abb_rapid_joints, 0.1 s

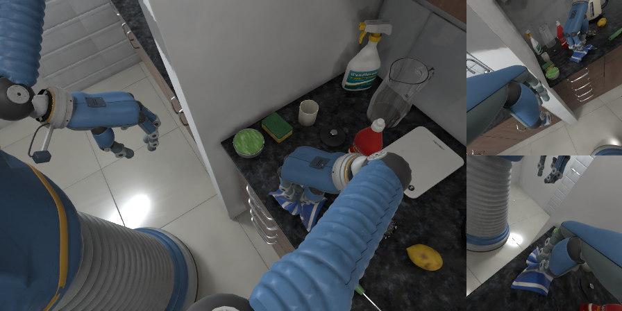R joints 77 27 73 44 -43 -71 -106, 735 -257 74, 1 0 -100, -31 95 -1, 0, tips 27 62 198, 42 84 200, 12 84 200, -19 69 90. L joints 92 23 59 142 36 92 -53, 418 68 193, -1 0 -100, -100 0 1, 36, tips 26 -43 198, 42 -105 200, 11 -106 199, -18 -65 107. Torso joints 475. Camera 488 -458 865, 17 46 -87, 85 -52 -10
T_ROB_R: MoveAbsJ [76.8,26.9,73.5,44.2,-43.0,-70.8,-106.1], vmax, fine, tool0;
T_ROB_R: g_MoveTo 0.0;
T_ROB_R: Set_thumb [27.2,62.4,198.3];
T_ROB_R: Set_index [41.8,83.8,199.7];
T_ROB_R: Set_middle [11.6,83.7,200.2];
T_ROB_R: Set_ring [-19.0,68.8,90.0];
T_ROB_L: MoveAbsJ [92.0,23.4,59.3,141.7,35.9,92.0,-53.5], vmax, fine, tool0;
T_ROB_L: g_MoveTo 36.1;
T_ROB_L: Set_thumb [26.4,-43.5,197.9];
T_ROB_L: Set_index [41.6,-105.3,200.1];
T_ROB_L: Set_middle [11.3,-105.6,199.4];
T_ROB_L: Set_ring [-18.4,-64.8,106.8];
Set_torso [474.6];

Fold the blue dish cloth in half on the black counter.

T_ROB_R: MoveAbsJ [80.2,27.2,72.9,46.8,-42.3,-71.9,-103.1], vmax, fine, tool0;
T_ROB_R: Set_thumb [28.2,79.4,192.3];
T_ROB_R: Set_index [39.7,75.8,196.6];
T_ROB_R: Set_middle [10.4,74.0,195.3];
T_ROB_R: Set_ring [-19.1,68.4,90.4];
T_ROB_L: g_MoveTo 36.0;
T_ROB_L: Set_thumb [26.2,-43.1,198.0];
T_ROB_L: Set_middle [11.6,-105.5,199.9];
T_ROB_L: Set_ring [-18.5,-64.8,106.9];
